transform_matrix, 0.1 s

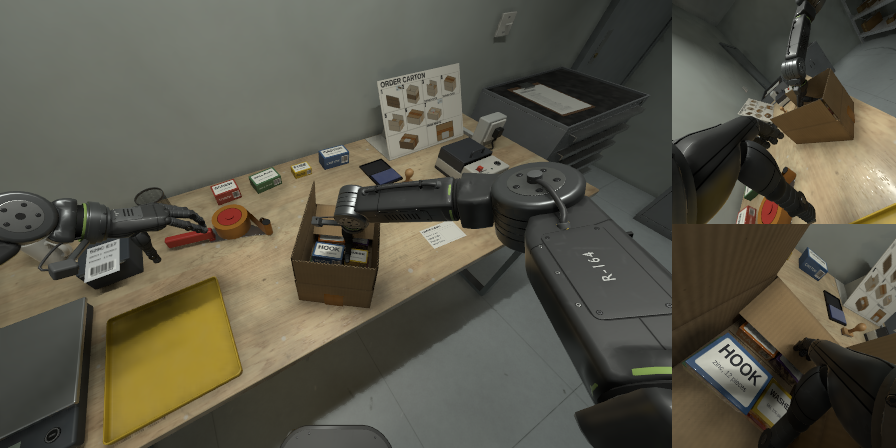R 554 -35 966, -27 -2 -96, 95 -13 -27, 81, tips 12 -31 89, 18 110 90, 3 111 91, -11 111 88, -26 105 69. L 439 302 1131, 15 -21 -97, -56 79 -26, 81, tips 13 10 103, 18 -89 104, 3 -90 105, -10 -90 102, -23 -88 86. Base. Head 0 49. Camera 131 2 1538, 66 0 -75, 0 -100 0
right matrix: 0.122 0.954 -0.274 0.554 0.991 -0.132 -0.018 -0.035 -0.054 -0.270 -0.961 0.966; gripper: 0.081; thumb: 0.012 -0.031 0.089; index: 0.018 0.110 0.090; middle: 0.003 0.111 0.091; ring: -0.011 0.111 0.088; little: -0.026 0.105 0.069
left matrix: -0.818 -0.556 0.149 0.439 -0.576 0.789 -0.214 0.302 0.001 -0.261 -0.965 1.131; gripper: 0.081; thumb: 0.013 0.010 0.103; index: 0.018 -0.089 0.104; middle: 0.003 -0.090 0.105; ring: -0.010 -0.090 0.102; little: -0.023 -0.088 0.086
base: 0.000 0.000 0.000
head: 0.000 0.849

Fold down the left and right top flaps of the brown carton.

right matrix: 0.122 0.953 -0.278 0.555 0.991 -0.132 -0.018 -0.036 -0.054 -0.273 -0.961 0.971; thumb: 0.013 -0.031 0.089; index: 0.018 0.110 0.091; middle: 0.003 0.114 0.089; little: -0.026 0.106 0.069
left matrix: -0.818 -0.556 0.149 0.439 -0.576 0.790 -0.213 0.302 0.000 -0.260 -0.966 1.131; index: 0.018 -0.089 0.105; middle: 0.004 -0.090 0.105; ring: -0.010 -0.090 0.103; little: -0.024 -0.088 0.086
head: -0.002 0.849
